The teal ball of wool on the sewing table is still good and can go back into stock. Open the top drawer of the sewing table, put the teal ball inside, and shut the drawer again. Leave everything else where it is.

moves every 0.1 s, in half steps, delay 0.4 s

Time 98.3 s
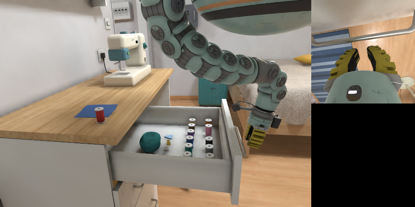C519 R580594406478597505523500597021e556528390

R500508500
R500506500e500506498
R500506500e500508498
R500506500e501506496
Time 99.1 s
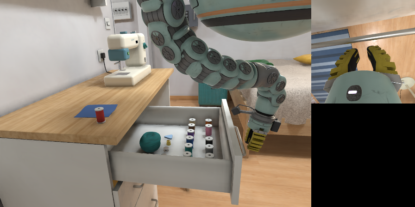C519 R580597406478597505523500597021e556531390

R500504500e500504500
Re501502498
R500502500
R500502500
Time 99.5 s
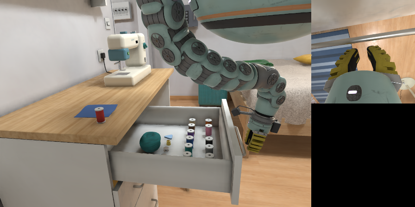C519 R580598406478597505523501597021e556532390

hold
hold
hold
R494502499
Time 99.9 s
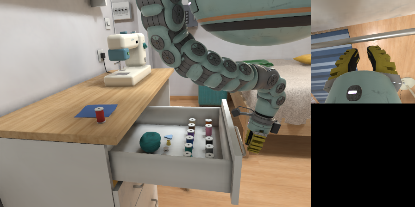C519 R580598406478597505523500597021e556532390

R488504501
R484504502502500501500
R484502504
R482500504501500504500
R481500505
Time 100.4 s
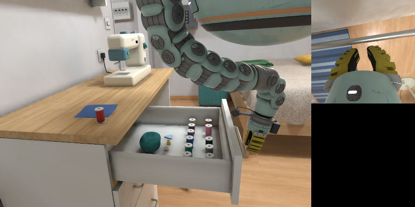C519 R579598407478597505522501597021e555533389

R479500507501500504500
R477500506
R475502506501500504500
R467502508501500506500e489498490
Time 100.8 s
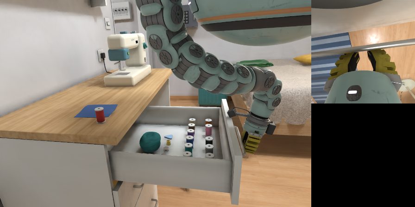C519 R576599407476597505522500597021e553534388

R465504508e489498488
R467504508501502504500e489500488
R466502506501500504500
R464500506501500506500
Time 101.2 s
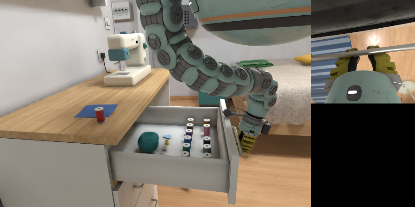C519 R572599408474596506522500598021e551535386

R463500509501500506500
R461498509501502506500
R461500509501500506500e489498488
R461502509501500506500
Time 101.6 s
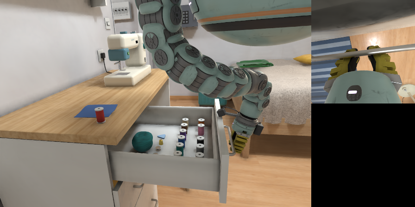C519 R565599410471596506522500598021e548535383

R461502509501500506500
R462502511501502506500
R458500512501502506500
R456500512501500506500
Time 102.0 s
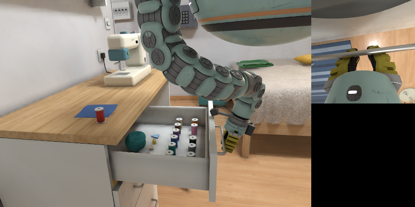C519 R558599411468594507522500598021e546535382

R455500511503500505500
R455500511501500506500
R455498511501500506500
R454498513502500508500
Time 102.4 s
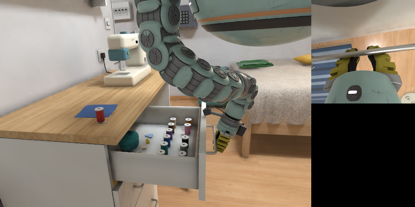C519 R551599413465593508523500597021e544536381

R451498511
R451500510501502506500
R453500509502500508500
R457500510502500508500
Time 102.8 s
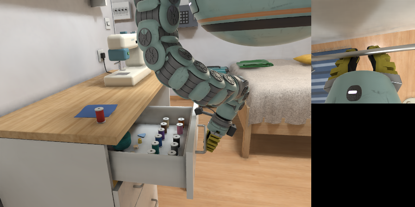C519 R542599415461591509522500597021e539538379

R459498510501500506500
R457498510501500506500
R453498509501500506500
R453500509501500506500
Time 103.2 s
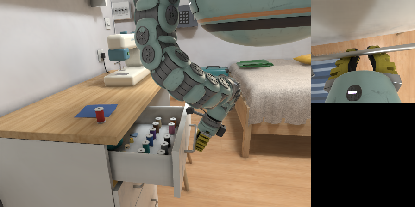C519 R533599417457589510522500597022e536539378

R455498509501500506500
R459498510501500506500
R459498510501500506500
R457500510502500508500
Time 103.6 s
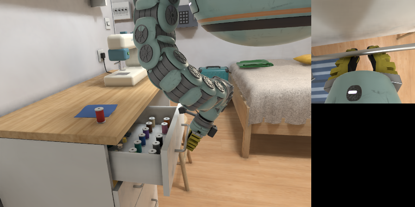C519 R525599419453588511522500597021e532541378

R458500512
R462500513501500506500
R464500513501500506500
R463500511501500506500
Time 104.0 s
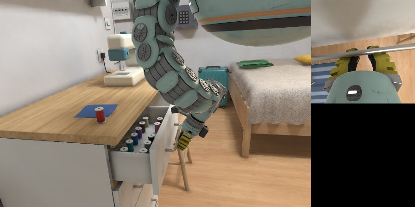C519 R517599421450586512522500597021e528542378

R463500511501500504500
R463500509501500504500
R467498508501500504500
R469498507
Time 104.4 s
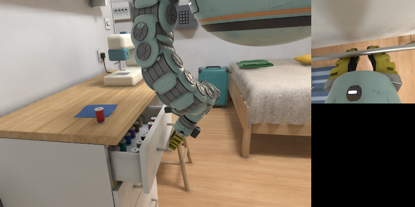C519 R511600422447584512522500597021e526544379

R471498507500502502500
R471498507
R473498506e478504501
R474498504
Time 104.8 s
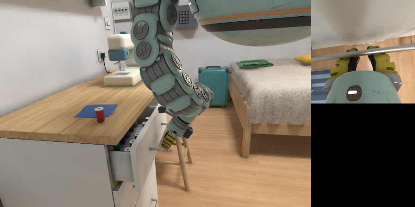C519 R504600424445582513522500598021e523545379

R474498504500500500500
R474498504
R477498506
R479500505
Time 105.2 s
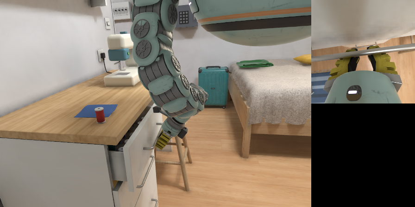C519 R499600425444582513523500597021e518546380

R481500505
R484500504
hold
hold
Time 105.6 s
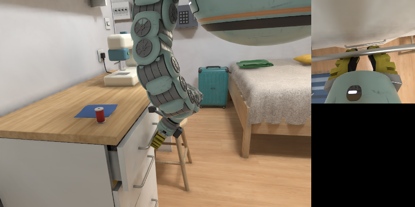C519 R495600426444582513523500597021e516547380

R498498500
hold
hold
R494498501
